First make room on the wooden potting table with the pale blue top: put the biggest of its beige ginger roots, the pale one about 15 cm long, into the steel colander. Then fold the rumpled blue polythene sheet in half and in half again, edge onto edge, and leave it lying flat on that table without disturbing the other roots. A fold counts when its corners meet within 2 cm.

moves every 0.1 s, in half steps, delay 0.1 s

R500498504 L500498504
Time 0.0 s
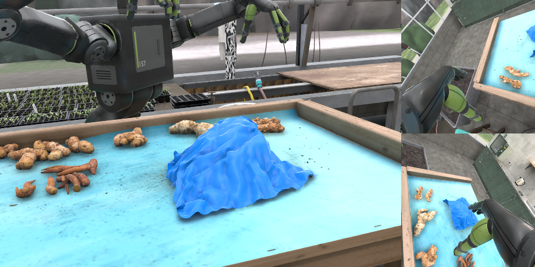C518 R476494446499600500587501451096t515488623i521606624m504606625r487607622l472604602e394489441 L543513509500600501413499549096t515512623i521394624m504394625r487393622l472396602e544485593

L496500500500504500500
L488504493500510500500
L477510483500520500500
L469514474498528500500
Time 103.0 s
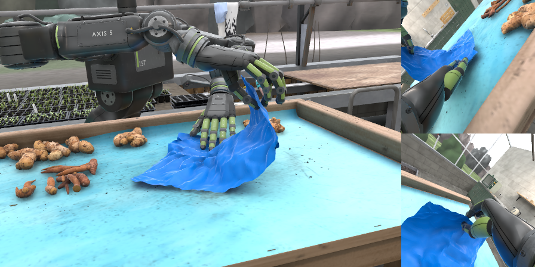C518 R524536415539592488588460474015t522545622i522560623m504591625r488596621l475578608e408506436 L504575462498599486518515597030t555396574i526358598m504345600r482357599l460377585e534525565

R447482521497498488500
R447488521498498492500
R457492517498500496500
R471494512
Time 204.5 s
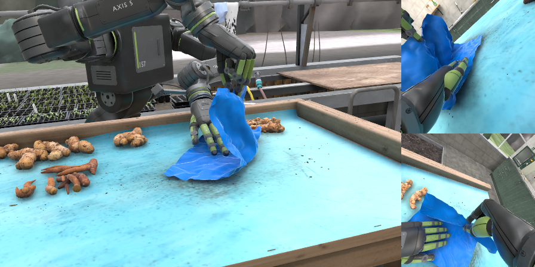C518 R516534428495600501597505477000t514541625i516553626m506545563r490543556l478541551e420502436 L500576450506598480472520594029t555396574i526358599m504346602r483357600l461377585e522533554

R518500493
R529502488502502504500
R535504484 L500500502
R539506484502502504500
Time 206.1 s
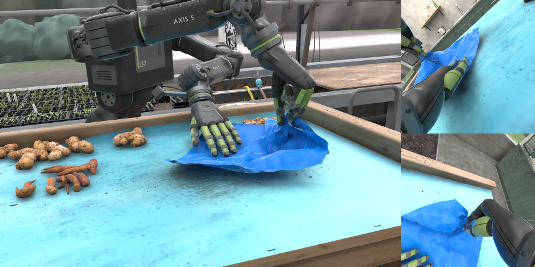C518 R539545416485599505595516474000t514541625i516552626m506545563r490543556l478541551e452503444 L500577450507598480472521594030t555396574i526358598m504345601r483357599l461377585e522533554

hold
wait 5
R500502502 L492500508
R500508502 L485500511
R500512504 L479500515
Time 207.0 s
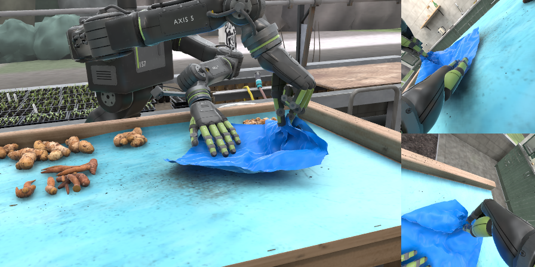C518 R540546416485599505595515474000t514541625i516552626m506545563r490543556l478541551e452503444 L499577451506598480472521594030t555396574i526358598m504345601r483356599l461377585e522533554

R500512504 L475498517
R500512502 L475498517
R500514502 L475498517
R500518504 L475500517
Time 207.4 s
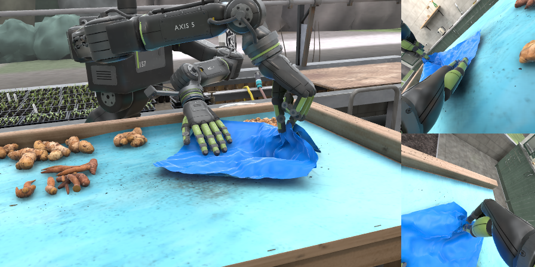C518 R540549415485599505595515474000t514541625i516552626m506545563r490543556l478541551e452505444 L494577453506598480472521594030t555396574i526358598m504345601r482356599l461377585e522534554

R500520504 L477500515
R498520502 L477500515
R498520502 L477498515
R498522502 L477498515
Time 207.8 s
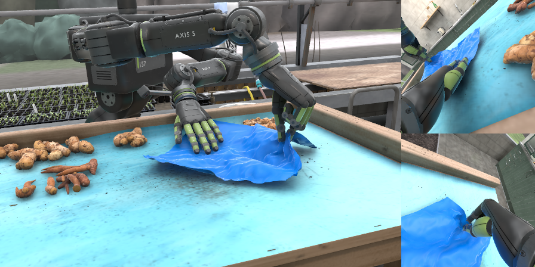C518 R540554416485599505595515474000t514541625i516552626m506545563r490543556l478541551e452507444 L490577456506598480472521594030t555396574i526358598m504345601r482356599l461377585e521535554

R500522502 L479500513e496496496
R500518502 L479500513
R500514502 L483498511
L490498507
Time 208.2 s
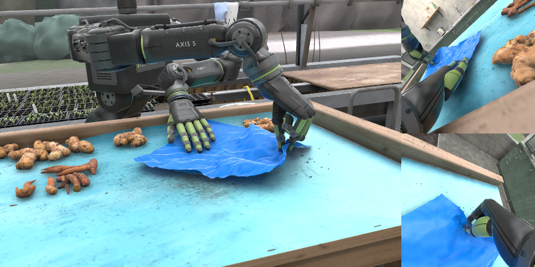C518 R540559415485599505595516474000t514541625i516552626m506545563r490543556l478541551e452510443 L485577458507598480472521594030t555396574i526358598m504345601r482356599l461377585e521535554

R500500504
hold
hold
hold
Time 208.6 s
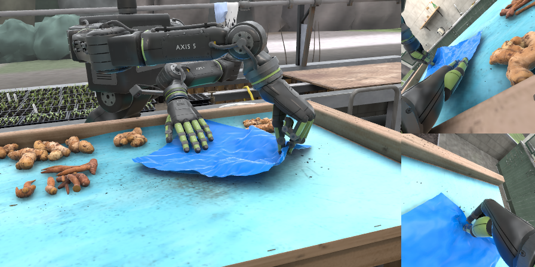C518 R540559415485599505595515474000t514541625i516552626m506545563r490543556l478541551e452510444 L485577458506598480472521594030t555396574i526358598m504345601r482356599l461377585e521535554

hold
hold
R494486504
R490472505498500498500
R483456509498500496500e473478490
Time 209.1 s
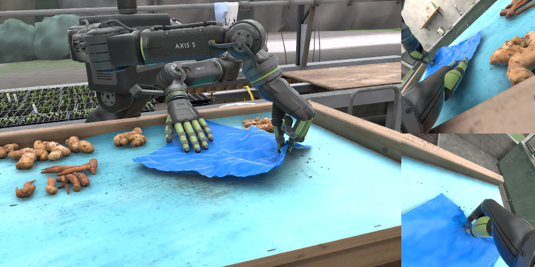C518 R540558416486599505595515474000t514541625i516552626m506545563r490543556l478541551e452510443 L485577458506598480472521594030t555396574i526358598m504345601r482356599l461377585e521535554

R479448513498500494500
R473444514497500490500
R469444518497500488500
R465450522497500486500
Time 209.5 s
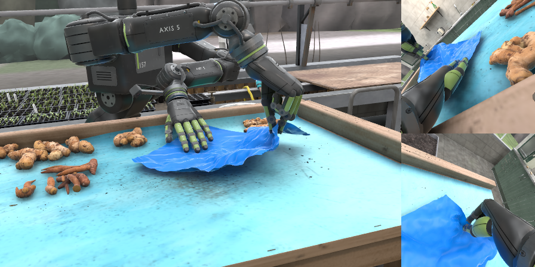C518 R535548417492600503596509474000t514541625i516552626m506545563r490543556l478541551e443506440 L485577458506598480472521594030t555396574i526358598m504345601r483356599l461377585e521536554

R460454526495500486500
R456460525495500484500
R454462527495500484500
R452466529495500484500
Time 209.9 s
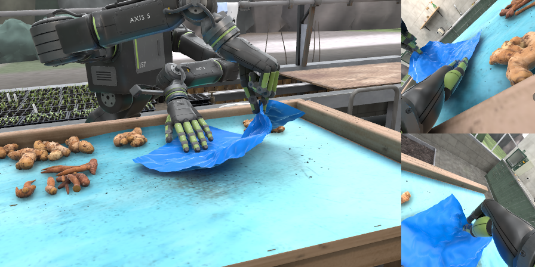C518 R527539422504600499596496473000t514541625i516552626m506545563r490543556l478541551e428504436 L485577458506598480472521594030t555396574i526358598m504345601r483356599l461377585e521536554

R450472531495500482500
R448480531495500482500
R446484531495498482500e417506507
R446488533493498480500
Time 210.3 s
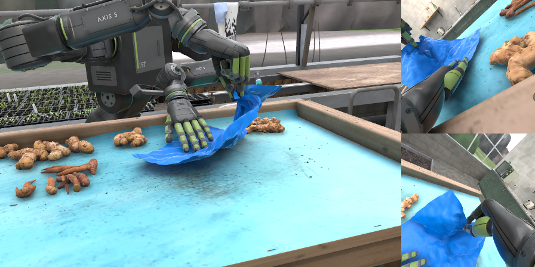C518 R516534428517598495595482474000t514541625i516552626m506545563r490543556l478541551e412506436 L485577458506598480472521594030t555396574i526358598m504346601r483356599l461377585e521536554

R446494533493500480500
R444504533495500480500
R446506531495500480500
R458506526495500484500
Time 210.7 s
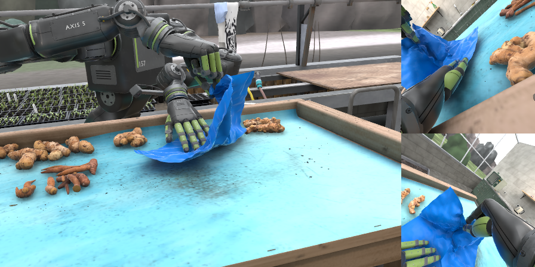C518 R505534434533594491591466475000t514541625i516552626m506545563r490543556l478541551e393508439 L485577458506598480472521594030t555396574i526358598m504346601r483356599l461377585e521535554

R473504520497500490500
R487502511
R496500506500498498500
hold
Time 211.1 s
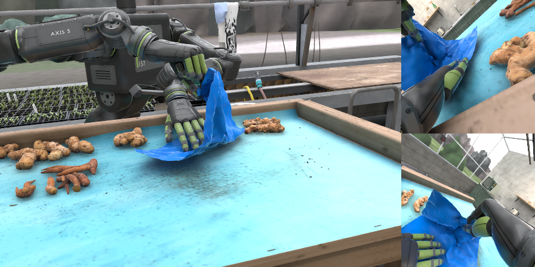C518 R500535436539592490588460476000t514541625i516552626m506545563r490543556l478541551e384509443 L485577458506598480472521594030t555396574i526358598m504346601r483357599l461377585e521535554

hold
hold
hold
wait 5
R506496500500504502500
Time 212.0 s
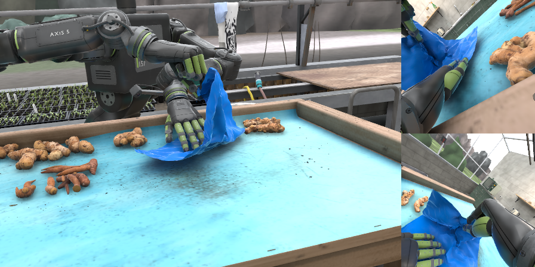C518 R500535436539591490588459476000t514541625i516552626m506545563r490543556l478541551e383509443 L485577458506598480472521594030t555396574i526358598m504346601r483357599l461377585e521535554

R510494497502508504500
R516492493502510506500 L502490502500502502500
R518492493502510508500 L502482500500504500500
R520492493504510508500 L506474492498508500500
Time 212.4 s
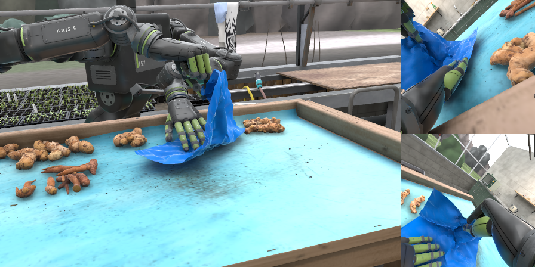C518 R502534435535593489588463471000t514541625i516552626m506545563r490543556l478541551e387509441 L485576458506598480473521594029t555396574i526358599m504346602r483357600l461377585e521535554

R518492493504512506500 L511472485496512500500
R516492495502510506500 L520480475494516500500
R512494497500508506500 L522488465494518500500
R506496500 L524494459494518500500
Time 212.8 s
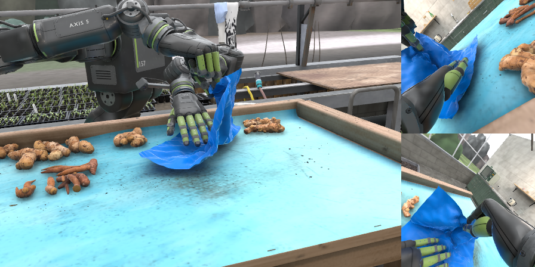C518 R506533433529595488588468464000t514541625i517552626m506545563r490543556l478541551e394508439 L488572454504597477482524595029t555396574i526358599m504346602r483357600l461377585e523532555

R502496502500502500500 L522498459494518500500
L520506467494516498500
L517514477496512498500
L513522487498508500500
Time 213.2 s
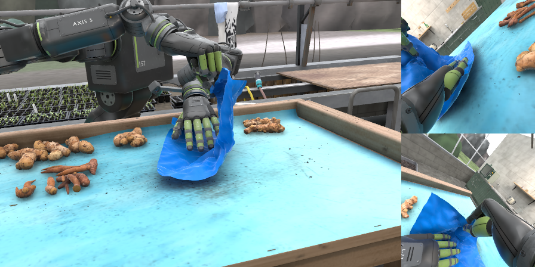C518 R507533433528595488587469462000t514541625i517552626m506545563r490543556l478541551e396508438 L493573445502596473495527596029t555396574i526358599m504346602r483357600l461377585e521531553

L508524494
L502522500
L498516502
L498508502
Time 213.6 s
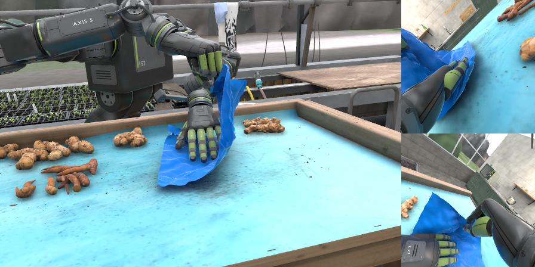C518 R507533433528595488587469462000t514541625i517552626m506545563r490543556l478541551e396508438 L494578443501596472497528596029t555396574i526358599m504346602r483357600l461377585e520533552

hold
L500502504
L500502504502502500500
hold
